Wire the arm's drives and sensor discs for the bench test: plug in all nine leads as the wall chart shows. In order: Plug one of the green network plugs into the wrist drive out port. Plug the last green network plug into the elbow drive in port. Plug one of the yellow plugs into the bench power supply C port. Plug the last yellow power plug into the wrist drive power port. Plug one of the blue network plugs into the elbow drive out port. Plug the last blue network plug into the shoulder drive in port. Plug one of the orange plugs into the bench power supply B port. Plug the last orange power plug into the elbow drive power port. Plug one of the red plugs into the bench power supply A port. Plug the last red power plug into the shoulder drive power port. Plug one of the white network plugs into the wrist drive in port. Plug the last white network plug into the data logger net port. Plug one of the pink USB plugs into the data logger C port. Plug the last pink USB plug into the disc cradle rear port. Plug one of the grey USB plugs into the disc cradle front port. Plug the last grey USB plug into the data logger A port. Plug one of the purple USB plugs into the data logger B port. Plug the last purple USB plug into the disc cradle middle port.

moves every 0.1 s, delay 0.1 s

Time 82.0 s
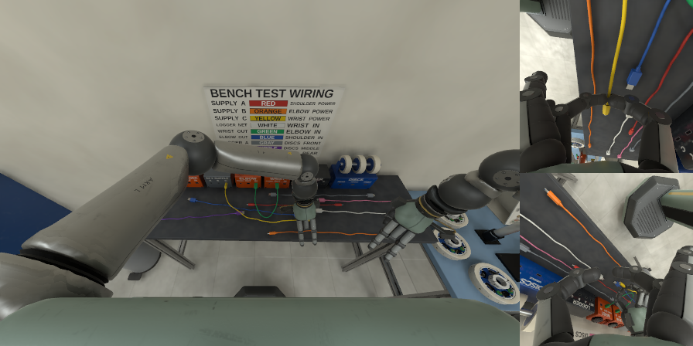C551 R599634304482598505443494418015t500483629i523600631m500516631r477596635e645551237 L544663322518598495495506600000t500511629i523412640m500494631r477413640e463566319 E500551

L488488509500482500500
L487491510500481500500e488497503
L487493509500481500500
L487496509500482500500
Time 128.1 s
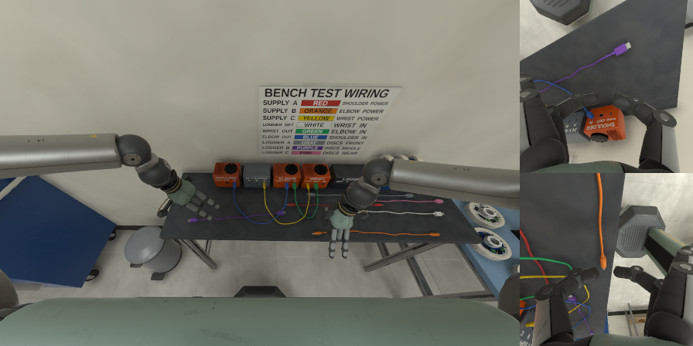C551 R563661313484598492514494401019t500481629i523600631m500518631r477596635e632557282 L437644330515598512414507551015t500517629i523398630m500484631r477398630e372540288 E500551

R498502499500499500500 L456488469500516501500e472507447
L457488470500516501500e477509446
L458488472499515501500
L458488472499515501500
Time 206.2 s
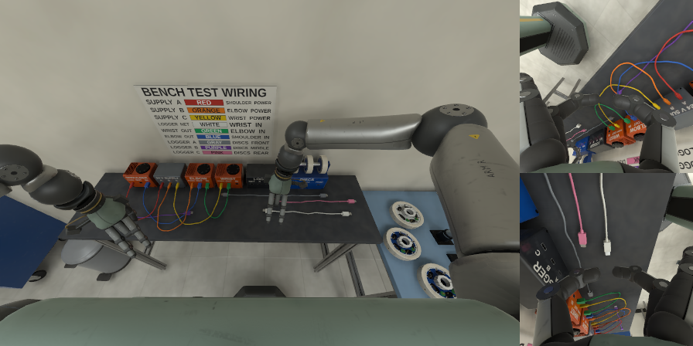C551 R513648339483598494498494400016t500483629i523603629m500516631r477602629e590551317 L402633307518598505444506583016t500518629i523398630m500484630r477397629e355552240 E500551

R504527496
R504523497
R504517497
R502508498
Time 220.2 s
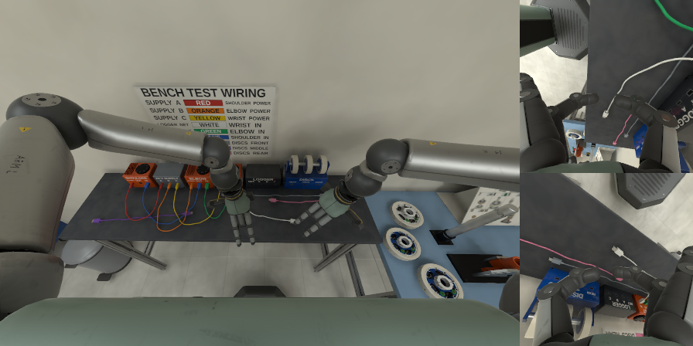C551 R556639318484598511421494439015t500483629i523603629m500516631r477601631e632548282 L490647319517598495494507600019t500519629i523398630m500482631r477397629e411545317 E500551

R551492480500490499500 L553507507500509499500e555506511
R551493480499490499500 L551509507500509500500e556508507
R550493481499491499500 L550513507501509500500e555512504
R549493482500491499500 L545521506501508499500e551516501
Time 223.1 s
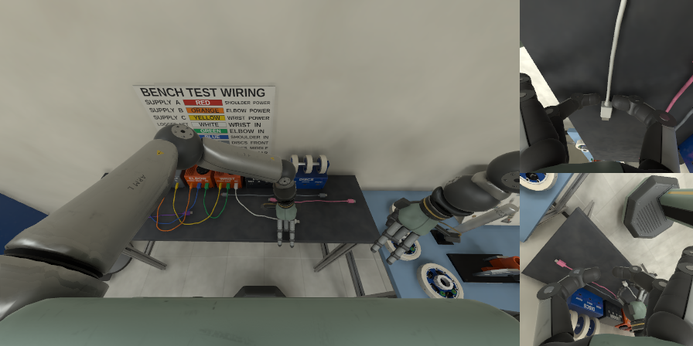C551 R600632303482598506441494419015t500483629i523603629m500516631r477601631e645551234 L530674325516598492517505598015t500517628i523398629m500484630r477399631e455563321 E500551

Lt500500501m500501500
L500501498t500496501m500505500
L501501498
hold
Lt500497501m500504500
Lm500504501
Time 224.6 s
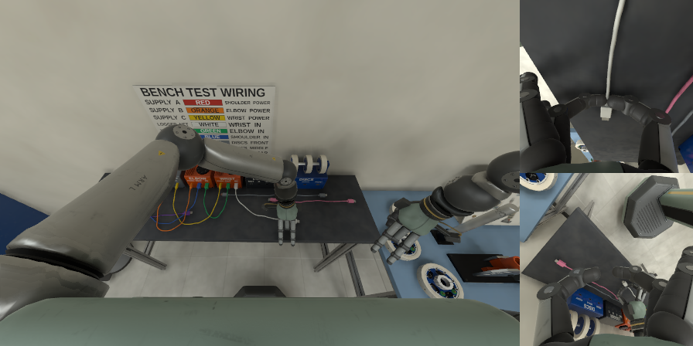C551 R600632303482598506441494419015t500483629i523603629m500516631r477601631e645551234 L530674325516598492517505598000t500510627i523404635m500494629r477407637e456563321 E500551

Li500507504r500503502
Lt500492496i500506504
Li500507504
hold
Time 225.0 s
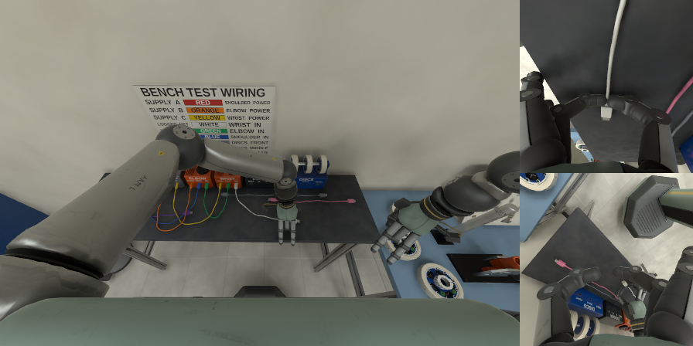C551 R600632303482598506441494419015t500483629i523603629m500516631r477601631e645551234 L530674325516598492517506598000t500510627i523408638m500494629r477411640e456564321 E500551

Li500507504r500501501
L499499499
L499492499
L498483500500499500500i500507504
L495476502500493499500t500493497i500507504m500512493r500499499
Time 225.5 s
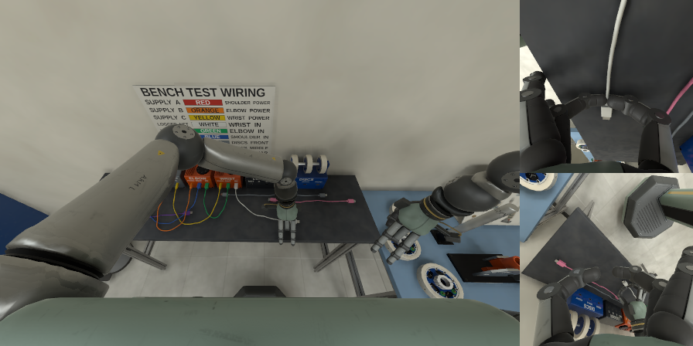C551 R600632303482598506441494420015t500483629i523603629m500516631r477601631e645551234 L530673324516598491517506598000t500510628i523411640m500494630r477412641e456563321 E500551

L491473504500487499500t500496498i500506503m500508496
L488474505500483500500t500498499m500505498r500497498
L488479506500482500500i500500499r500494496e485488502
L487484506500482500500t500497499i500498499m500506497e487492502
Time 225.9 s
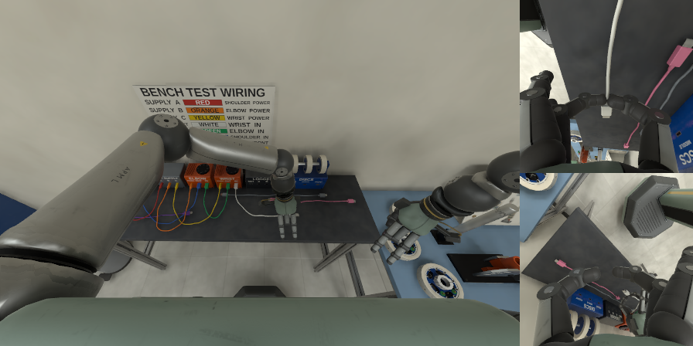C551 R600632302482598506441494419015t500483629i523603629m500516631r477601631e645551234 L527662326517598494500506600000t500510628i523419644m500493630r477415642e449558322 E500551

L487488506500482500500t500496498i500498499m500507496r500496497
L486492506500481500500i500501501r500498499
L485493506500481500500i500503502r500499499
L485496505500481500500i500504502r500499499
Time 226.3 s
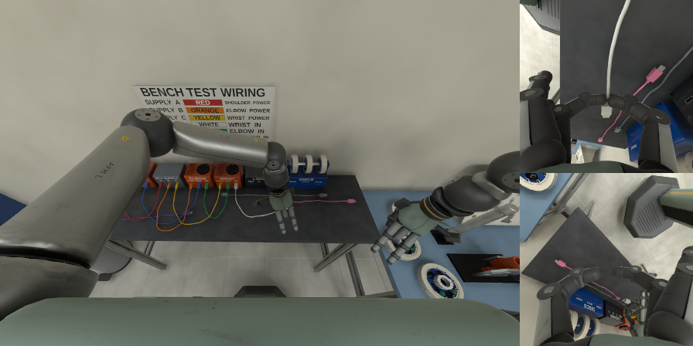C551 R600632303482598506441494419015t500483629i523603629m500516631r477601631e645551234 L522657330518598500473506596000t500511629i523418643m500493631r477412640e442556323 E500551

L485497505500482500500
L485498506500482500500r500503502
L485499506500482500500r500505503
L484500506500481500500
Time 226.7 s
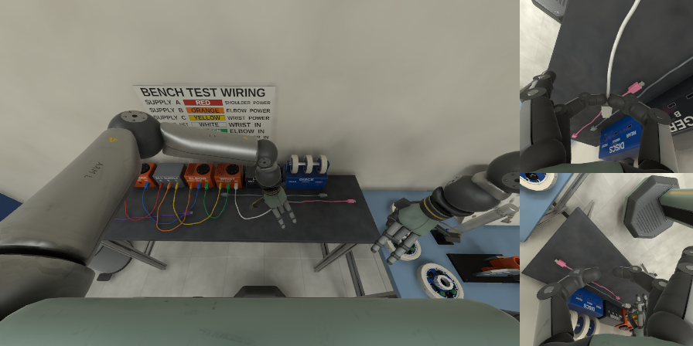C551 R600632303482598506441494419015t500483629i523603629m500516631r477601631e646551234 L516656333517598504447506585000t500511629i523421645m500494631r477411640e436557323 E500551

L484500506500481500500
L483500507500481500500
L483501507500481500500e490500499
L482502507500482500500i500501500r500502501
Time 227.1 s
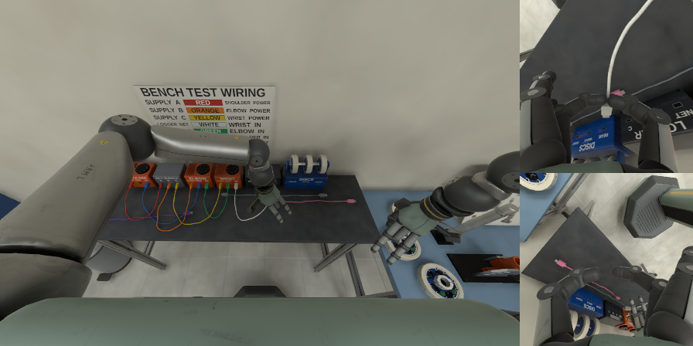C551 R600632302482598506441494419015t500483629i523603629m500516631r477601631e646551234 L509656336515598509425506566000t500511629i523421645m500494631r477415642e430559322 E500551

L482503507500482500500
L482504508500481500500
L481506508501481500500
L480506509501482500500
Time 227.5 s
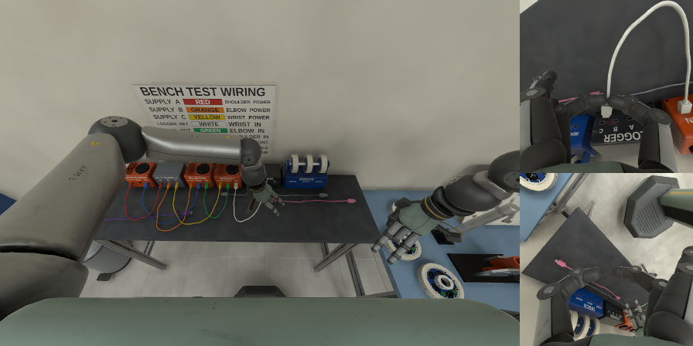C551 R600632303482598506441494419015t500483629i523603629m500516631r477601631e646551234 L502657340512598513410506542000t500511629i523423645m500494631r477417643e425559321 E500551

L481506509500482500500
L482509510500482500500
L483512511500483500500
L488511510500488500500
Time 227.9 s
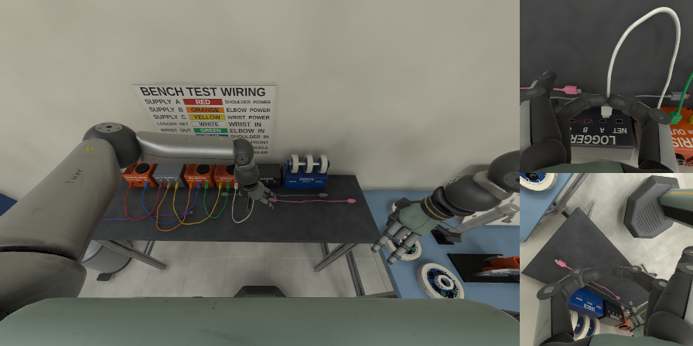C551 R600632303482598506441494419015t500483629i523603629m500516631r477601631e646551234 L494661345508598516401505516000t500511629i523423645m500494631r477417643e421562320 E500551

L493508507500493500500
L497505503500496500500
L498502501
hold
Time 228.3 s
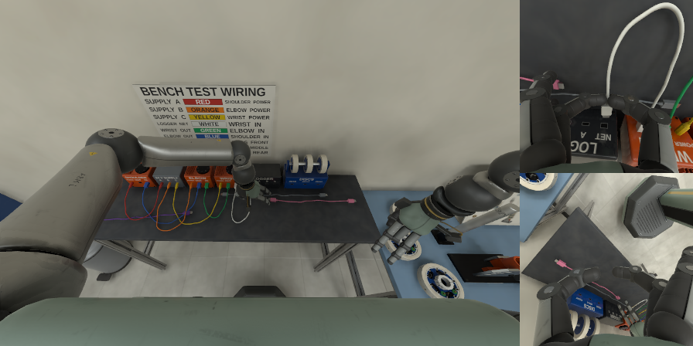C551 R600632302482598506441494419015t500483629i523603629m500516631r477601631e646551234 L491665348506599516400505503000t500511629i523423645m500494631r477417643e421565319 E500551

hold
hold
L499499502502500500500
L500499506504501502500
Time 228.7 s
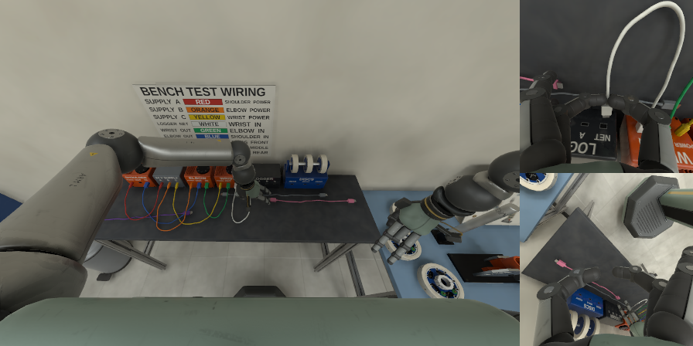C551 R600632302482598506441494419015t500483629i523603629m500516631r477601631e646551234 L491665348506598517400505502000t500511629i523423645m500494631r477417643e421565319 E500551

L500499510506503503500
L500498512506503503500
L499498511504502502500
L498499509e504497501
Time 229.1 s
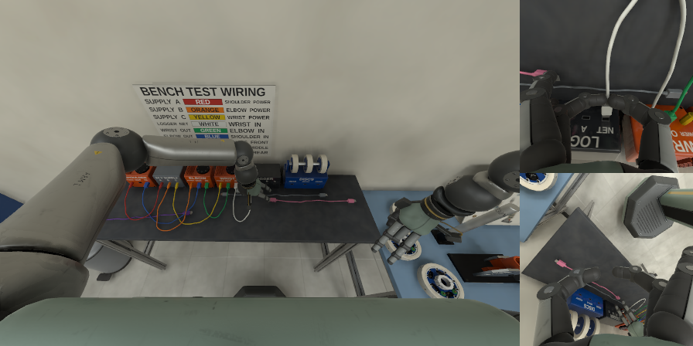C551 R600632302482598506441494419015t500483629i523603629m500516631r477601631e646551234 L491665353503597524400501506000t500511629i523423645m500494631r477417643e423565320 E500551

L498499508e504496501
L499498506
Lt500495498m500508496r500501500
L500499502t500497498i500498499m500506497
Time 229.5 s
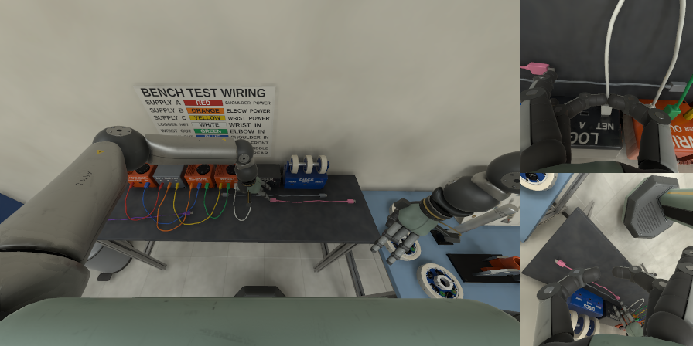C551 R600632303482598506441494419015t500483629i523603629m500516631r477601631e646551234 L491665357502597524400501507000t500511629i523423645m500494630r477417643e425564321 E500551

L500499502i500493497m500505497r500498498
Li500490496r500494497
L499499502i500490495r500492496
L500499505503498499500t500496498i500493496m500506496r500493496
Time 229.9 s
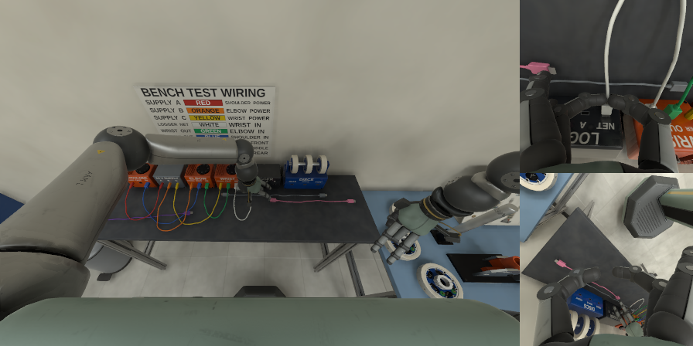C551 R600632303482598506441494419015t500483629i523603629m500516631r477601631e646551234 L491665357502597524400501507000t500511629i523414642m500493630r477414641e425564321 E500551

L500500508505496499500m500507496r500497498
L501498508498495500500m500506497r500498498
L501495508491495500500
L498495508495501500500t500495498m500508496r500500499
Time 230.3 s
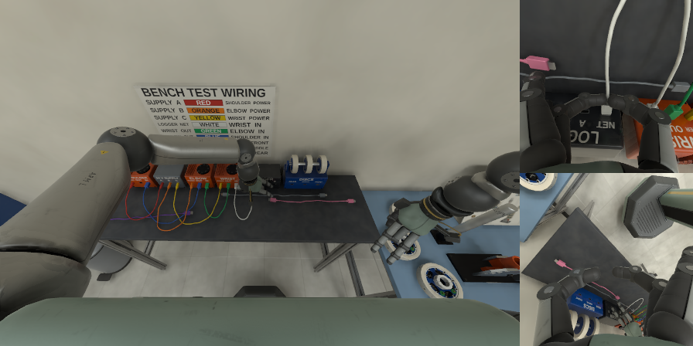C551 R600632303482598506441494419015t500483629i523603629m500516631r477601631e646551235 L492665359501597523400501501000t500511629i523410639m500493630r477410638e426565321 E500551

L496498507502507500500i500501500r500501501
L497500507504503499500t500494497i500502501m500509495r500502502
L500500504503498499500
L500498504502497500500t500493496i500503502m500511493r500504502
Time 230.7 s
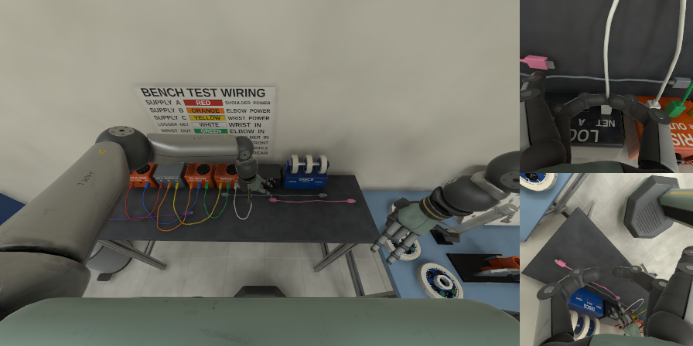C551 R600632303482598506441494419015t500483629i523603629m500516631r477601631e646551235 L491665359502597523400501505000t500511629i523411639m500493631r477410639e426564321 E500551

L500498504501498500500
Li500504502m500512493r500503501
Lt500492495i500504502m500513492r500503502
Li500504502m500514491r500504502
L498497505499502500500t500491495i500504502r500505503
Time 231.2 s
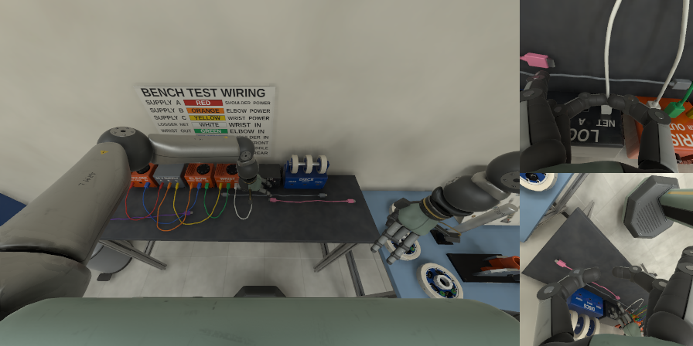C551 R600632303482598506441494420015t500483629i523603629m500516631r477601631e646551235 L491665359502597524400501503000t500511629i523415642m500493630r477415641e426565321 E500551

L498497506498503500500
L499497506500500499500t500491494i500504502m500515490r500504502
L500498507503497499500
hold
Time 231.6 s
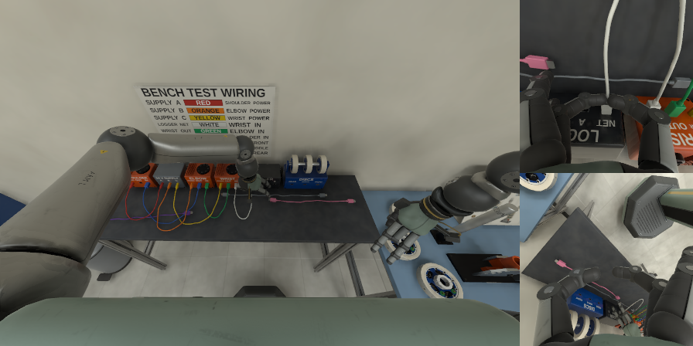C551 R600632303482598506441494419015t500483629i523603629m500516631r477601631e646551235 L491665360502597522400501505000t500511629i523419643m500493630r477419644e426565321 E500551

hold
hold
L499498504
L499498501
L499499499
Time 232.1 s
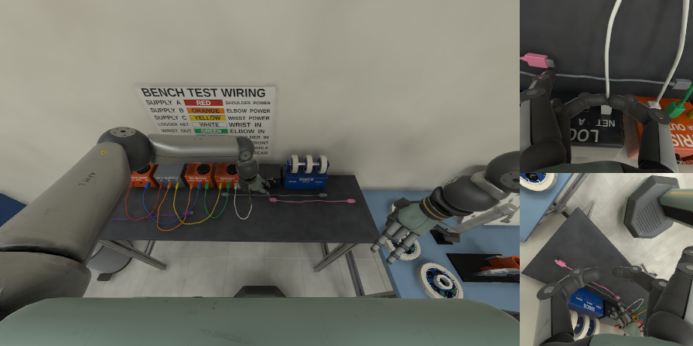C551 R600632303482598506441494419015t500483629i523603629m500516631r477601631e646551235 L491665360502597524400501503000t500511629i523421644m500493630r477421645e426565321 E500551

L499499497
L499499497
Lt500492495i500502501m500513492r500502501
Lt500495497m500508495
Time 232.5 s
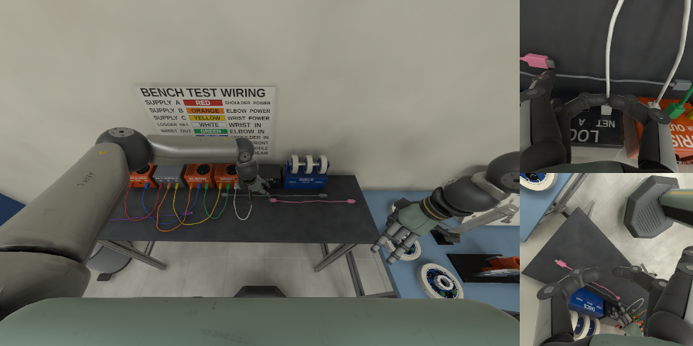C551 R600632302482598505441494419015t500483629i523603629m500516631r477601631e646551234 L491665358502597525400501503000t500511629i523421644m500494630r477421645e425565320 E500551

Lt500496498m500507496
hold
L499499498
R495500501500499500500t500496500m500504500 Lt500497498i500498499m500506497r500498499
R489502504 Lt500500499i500488494m500500498r500488494
R479504511500499500500 L499495498499500500500t500505500i500480488m500493500r500486492
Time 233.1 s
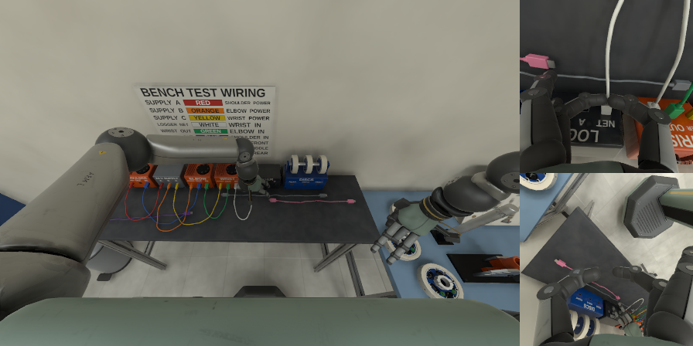C551 R599633303482598505441494419016t500482629i523603629m500516631r477601631e646551234 L491665358502597524400501503000t500511629i523422645m500493631r477422645e425565320 E500551

R467507518500498500500 L499489498497500498500t500506500i500482488m500491500r500483489
R458509522500498500500 L494481493495502497500i500487491r500487491
R454510524501498500500 L486475482494506497500i500491493r500489492e476483497
R453510524501497500500e485497557 L477473473496510498500r500492494
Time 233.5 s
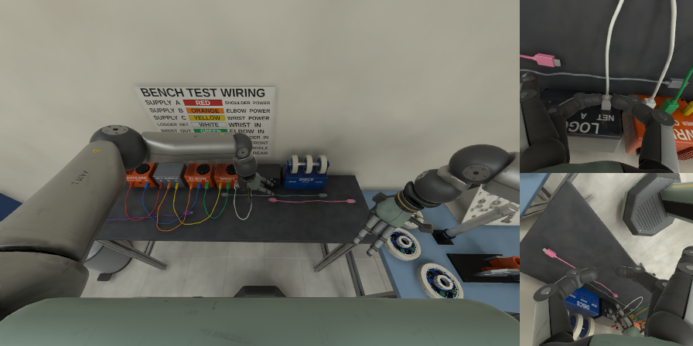C551 R587636310482598505443493418023t500479629i523603629m500519631r477601631e644550251 L490661357504598520400504504012t500515629i523403633m500486631r477405635e422563320 E500551

R454510524e480497557 L469474466498513499500
R455510524500498500500e475500555 L463479465500514500500
R455510524500497500500e471502553 L458484468500514500500
R454510525501497500500e468504551 L454487471499514500500
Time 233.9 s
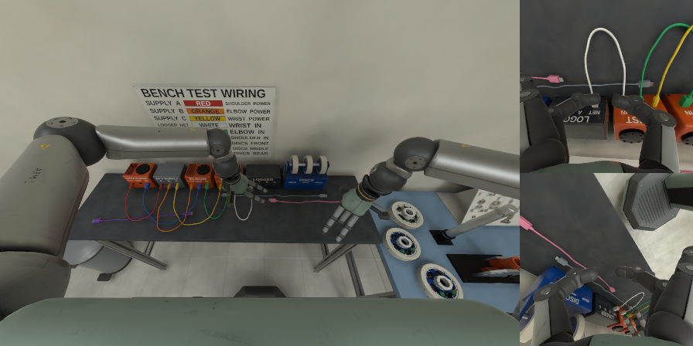C551 R567641321482598504446494416023t500479629i523603629m500519631r477601631e636549275 L479651344509598516403506522015t500517629i523398630m500484631r477397629e405555315 E500551

R455510525501498500500e466504544 L452488474499514500500
R455510524501498501500e464505542 L450489475499514500500
R455510524500497500500 L450489475500514500500
R455512525501497500500 L451489475500514501500
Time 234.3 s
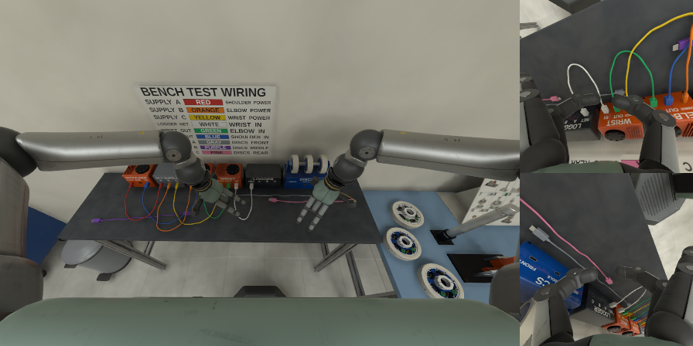C551 R548645332482598503450494414023t500479629i523603629m500519631r477601631e622550295 L458645332513598513409506542015t500517629i523398630m500484631r477397629e383551301 E500551

R456515524501498500500 L452490475499513501500
R460520522501498500500 L451490475499513500500
R465526519500498500500 L451490475500514500500
R473526515501498501500 L451489475500514501500
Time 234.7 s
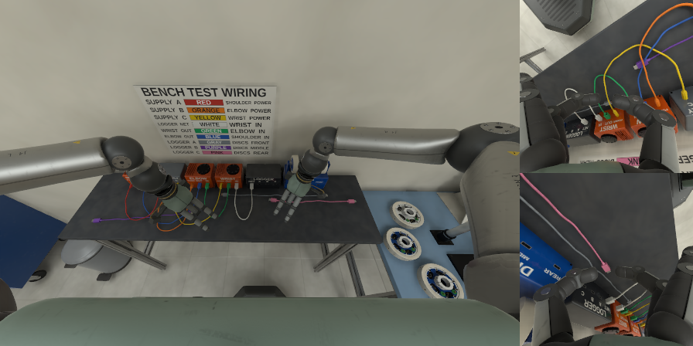C551 R529653343482598503453494412023t500479629i523603629m500519631r477601631e604555309 L437641322515598510420506560015t500517629i523398630m500484631r477397629e366549279 E500551

R483518509501499501500 L452489475499514501500
R493510504 L454489476499513500500
R498504501 L456489477500513500500
L463491480500511501500
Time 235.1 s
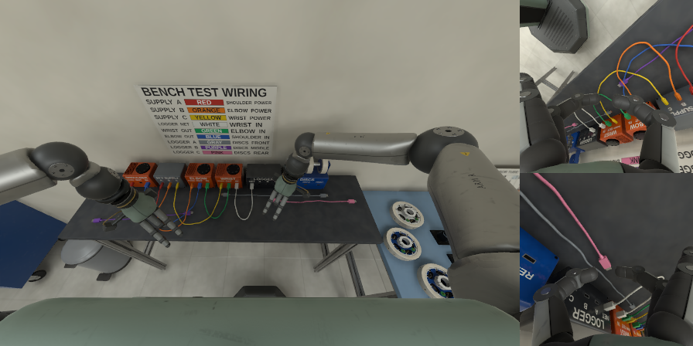C551 R520661348482598502454493411023t500479629i523603629m500519631r477601631e594561314 L416636312517598507434506575015t500517629i523398630m500484631r477397629e357550253 E500551

R501500499 L474493485500508501500
L485496492500505501500
L494498497
hold
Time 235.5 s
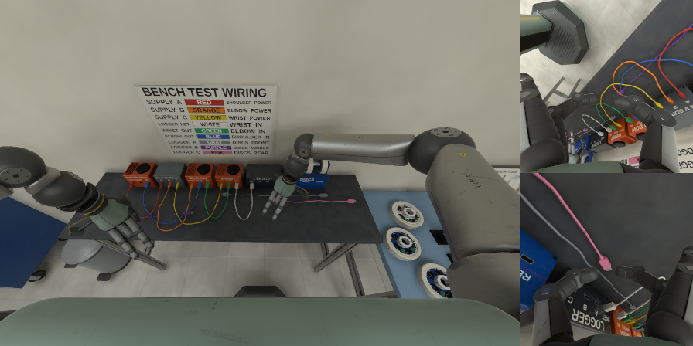C551 R520662348481598503454494411023t500479629i523603629m500519631r477601631e594561315 L404633306518598505444506583015t500517629i523398630m500484631r477397629e355551240 E500551

hold
hold
hold
hold
R502499499 L503499499
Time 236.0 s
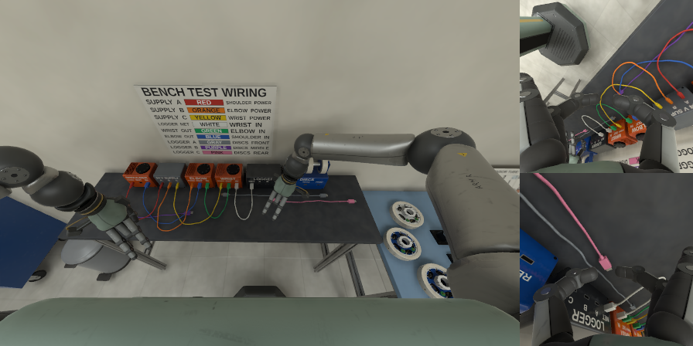C551 R520662348481598503454494411023t500479629i523603629m500519631r477601631e594561314 L403633305517598505444506583015t500517629i523398630m500484631r477397629e355551240 E500551

R503499499
hold
hold
hold
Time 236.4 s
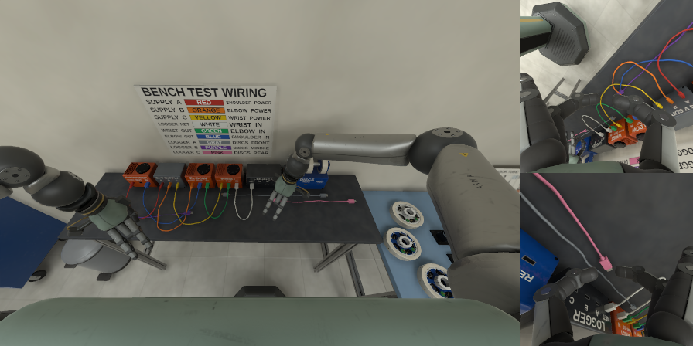C551 R520662348481598503454494411023t500479629i523603629m500519631r477601631e594561314 L404633305517598505444506583015t500517629i523398630m500484631r477397629e355551240 E500551

R501502499500497500500t500501500m500498500
R501506500500494500500
R501511501500490499500
R501515502500487499500t500501500
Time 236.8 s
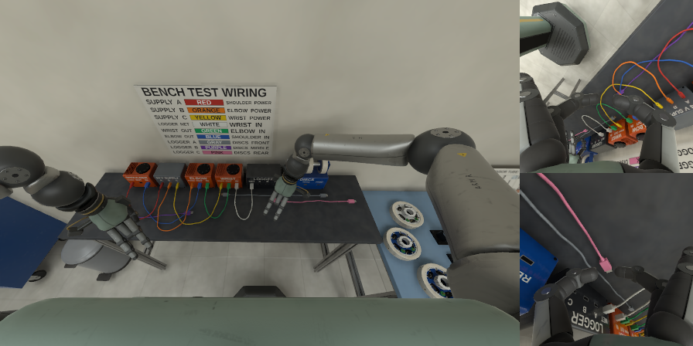C551 R520663348481598502458494409021t500479629i523603629m500518631r477601631e594562314 L404633305517598505444506583015t500517629i523398630m500484631r477397629e355551240 E500551

R501516501500489500500
R502515500500493500500e494504501
R502512499e493504502
R501509499501499500500
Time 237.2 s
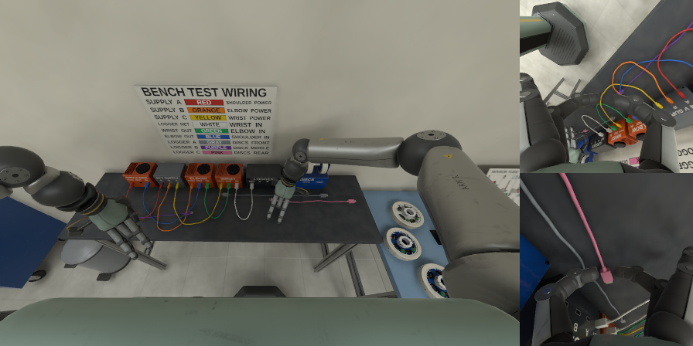C551 R521670349482598499473494404020t500480629i523603629m500518631r477601631e590564315 L404633305517598505444506583015t500517629i523398630m500484631r477397629e355551240 E500551

R501505499
hold
hold
R500500499t500503500m500497500r500502498
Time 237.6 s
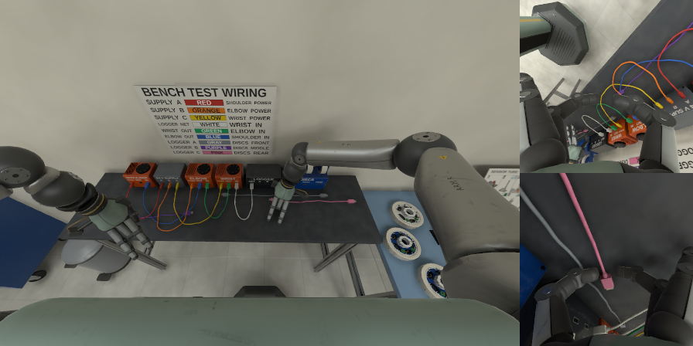C551 R521672350482598499474495404020t500481629i523603629m500518631r477601631e589565316 L404633305517598505444506583015t500517629i523398630m500484631r477397629e355551240 E500551

Rt500504500m500495500
Rm500495500
R500500498t500504500m500495500
Rm500495500
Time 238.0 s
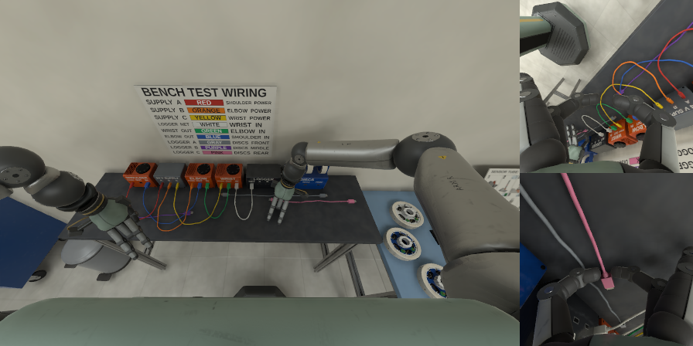C551 R520672350482598499474495404012t500483629i523603629m500513631r477600632e589565315 L404633305517598505444506583015t500517629i523398630m500484631r477397629e355551240 E500551

Rt500503500m500495500
Rt500504500m500495500
Rt500504500m500495500
Rt500504500m500495500
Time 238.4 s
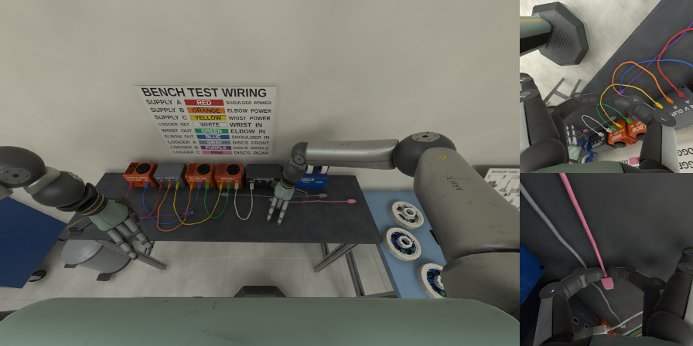C551 R520672349482598499474495404003t500487629i523603629m500508631r477600632e589565316 L404633305517598505444506583015t500517629i523398630m500484631r477397629e355551240 E500551

Rt500504500m500498500
Rt500501499m500497498
Rt500503498i500497502m500494496r500501499
Ri500496503m500493496r500499500
